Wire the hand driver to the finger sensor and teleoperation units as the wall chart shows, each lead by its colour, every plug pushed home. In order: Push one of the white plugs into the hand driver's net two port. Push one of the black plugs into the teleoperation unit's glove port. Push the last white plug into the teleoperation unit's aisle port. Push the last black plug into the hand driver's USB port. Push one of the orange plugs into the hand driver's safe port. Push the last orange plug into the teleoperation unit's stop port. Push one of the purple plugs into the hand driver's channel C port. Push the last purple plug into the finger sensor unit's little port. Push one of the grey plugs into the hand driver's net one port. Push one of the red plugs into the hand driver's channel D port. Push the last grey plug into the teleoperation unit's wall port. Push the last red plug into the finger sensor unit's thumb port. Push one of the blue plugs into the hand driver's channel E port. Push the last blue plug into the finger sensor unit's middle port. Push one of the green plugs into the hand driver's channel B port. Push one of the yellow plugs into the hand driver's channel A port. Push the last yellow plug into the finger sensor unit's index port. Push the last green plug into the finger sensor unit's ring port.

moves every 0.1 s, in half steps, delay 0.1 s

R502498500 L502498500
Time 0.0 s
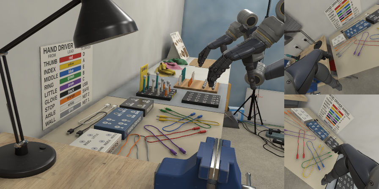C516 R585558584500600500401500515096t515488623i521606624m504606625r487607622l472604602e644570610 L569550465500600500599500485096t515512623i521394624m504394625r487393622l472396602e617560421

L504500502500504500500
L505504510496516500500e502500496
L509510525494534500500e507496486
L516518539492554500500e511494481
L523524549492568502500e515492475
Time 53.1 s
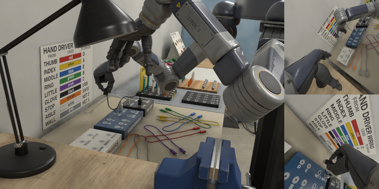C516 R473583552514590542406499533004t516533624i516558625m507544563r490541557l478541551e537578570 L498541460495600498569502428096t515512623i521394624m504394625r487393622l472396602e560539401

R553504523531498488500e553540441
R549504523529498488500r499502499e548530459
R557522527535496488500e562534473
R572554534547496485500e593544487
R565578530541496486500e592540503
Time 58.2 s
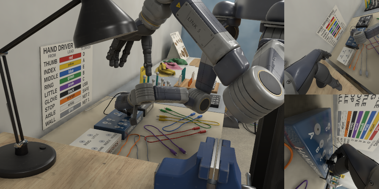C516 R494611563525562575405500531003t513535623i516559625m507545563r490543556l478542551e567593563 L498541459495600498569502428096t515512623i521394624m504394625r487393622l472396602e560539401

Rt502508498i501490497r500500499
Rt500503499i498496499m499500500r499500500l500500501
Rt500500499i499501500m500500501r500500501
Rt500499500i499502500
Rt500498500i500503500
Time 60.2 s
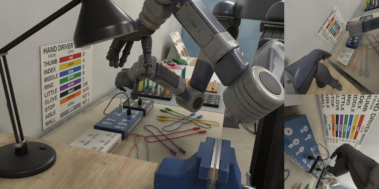C516 R496582561524562574405500531013t515528624i515567625m506543573r490540566l478539559e560591555 L498541459495600498569502428096t515512623i521394624m504394625r487393622l472396602e560539401

R524488531e522506501
R513496515e512502499
hold
hold
hold
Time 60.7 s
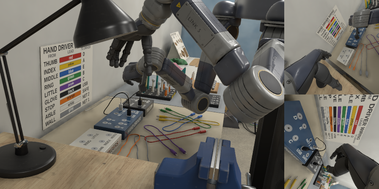C516 R500580566525562574405500531013t515528624i515567625m506544574r490540566l478539560e563592556 L498541459495600498569502428096t515512623i521394624m504394625r487393622l472396602e560539401

hold
Rt500496501i500505502
Rt500484502i499518502
Rt500470501i499530500
Rt501468498i501531497
Rt500475496i501521496
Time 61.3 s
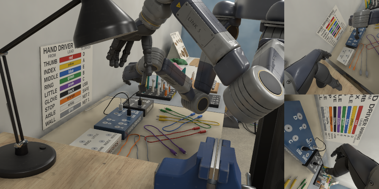C516 R500580566525562575405500531046t515507627i514591627m506544574r490540566l478539560e563592556 L498541459495600498569502428096t515512623i521394624m504394625r487393622l472396602e560539401

Ri501510498
hold
Rt500498500
hold
hold
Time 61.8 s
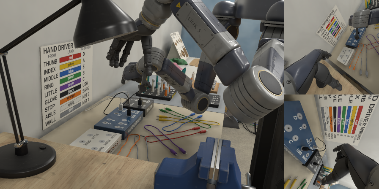C516 R500580566525562575405500531072t515488623i515606623m506544574r490540566l478539560e563592556 L498541459495600498569502428096t515512623i521394624m504394625r487393622l472396602e560539401

hold
R501502484500490500500t500506502i500487502
R502504464500476500500t500511501i500482498
R503506444498460502500t500511501i500484497
R504508428496446502500t500511499i500488487
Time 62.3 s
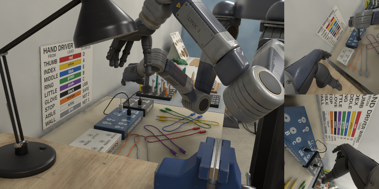C516 R500581562518562576403500523061t515493625i515594625m506544574r490540566l478539560e565592556 L498541459495600498569502428096t515512623i521394624m504394625r487393622l472396602e560539401

R504508424496440500500t500509495i501488485
R504508430496438500500t500511489i501490488
R504508434496438500500t501512483i502490494
R503508438496438498500t501510487i501491499
R503508440496438498500t501511492i501489500
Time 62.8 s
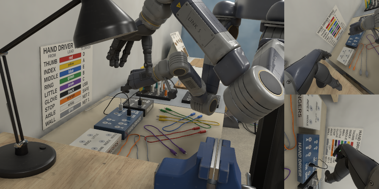C516 R499583540471565571408500461030t516514611i517573608m506544574r490540566l478539560e577595562 L498541459495600498569502428096t515512623i521394624m504394625r487393622l472396602e560539401

R503508444496438500500t501510497i500495500
R501508446496438498500t501512499i500496500
R501506446496438498500i500498500
R499506448496440498500t500497499i501496498m500500499
R499508450498440498500t500497500i500499500m500499500
